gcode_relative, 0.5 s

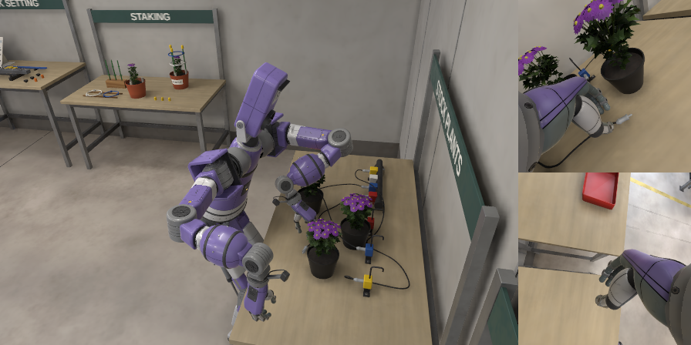R 460 -477 186, 6 56 -82, -11 -82 -57, 27, tips 14 26 125, 24 68 125, 6 68 125, -10 41 66. L 338 -14 87, -2 -6 -100, -99 -10 3, 24, tips 15 -28 124, 24 -66 125, 6 -67 125, -10 -40 66. Base. Camera 939 -1172 1231, -48 69 -54, 84 54 -5

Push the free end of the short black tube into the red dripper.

T1 G91 G1 X0.0 Y0.0 Z0.0 A0.0 B0.0 C0.0 S27.2
T2 G91 G1 X11.2 Y-8.0 Z-35.0 A-0.2 B-0.5 C0.0 S26.9
